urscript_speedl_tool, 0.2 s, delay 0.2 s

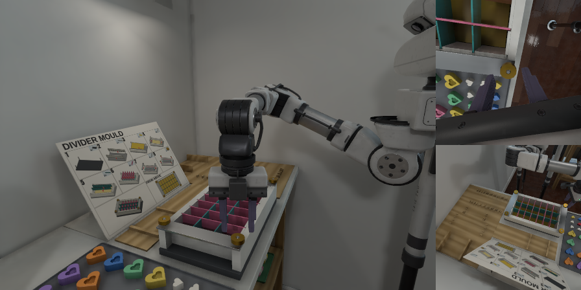R 34 280 440, 0 100 0, 100 0 -6, 44. Base. Camera 397, -1 24 97, 100 3 0

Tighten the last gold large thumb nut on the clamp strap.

speedl(in_tool([0.057, -0.017, -0.061, 0.01, 0.00, -0.47]), a=5)
rq_move(146)
set_base([0.000, 0.000, 0.00])
